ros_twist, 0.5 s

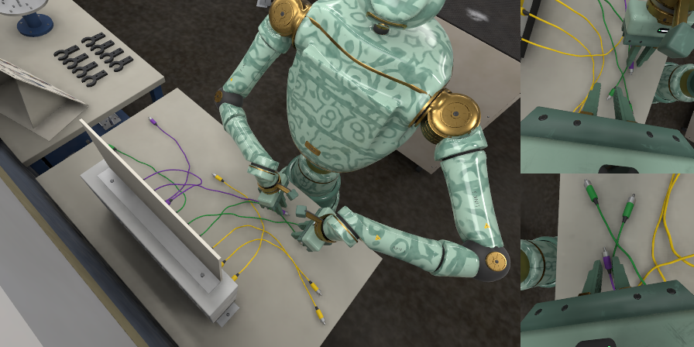R 312 41 34, -13 40 -91, 96 29 0, 19. L 370 141 132, 5 -42 -91, -99 -12 0, 24. Base. Camera 715 209 982, -41 -28 -87, -69 72 9

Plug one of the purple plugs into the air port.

right_twist: {linear: {x: -0.002, y: 0.002, z: -0.028}, angular: {x: 0.00, y: 0.00, z: 0.00}}
right_gripper: {position: 0.004}
left_twist: {linear: {x: 0.000, y: 0.000, z: 0.000}, angular: {x: 0.00, y: 0.00, z: 0.00}}
left_gripper: {position: 0.024}
cmd_vel: {linear: {x: 0.000, y: 0.000}, angular: {z: 0.000}}
